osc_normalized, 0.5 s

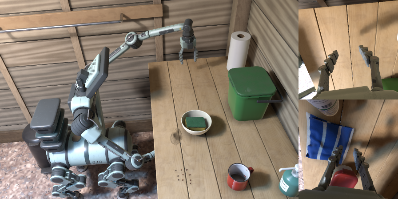R 612 -84 323, 10 8 -99, 99 2 10, 36. L 689 196 948, 5 9 -99, 99 12 7, 70. Camera 454 -1217 1935, -1 74 -67, 100 -4 -7

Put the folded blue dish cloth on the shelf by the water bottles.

[-0.039, -0.005, 0.017, -0.006, 0.018, 0.090, 0.03, 0.000, 0.001, 0.000, 0.000, 0.000, 0.000, -0.21]
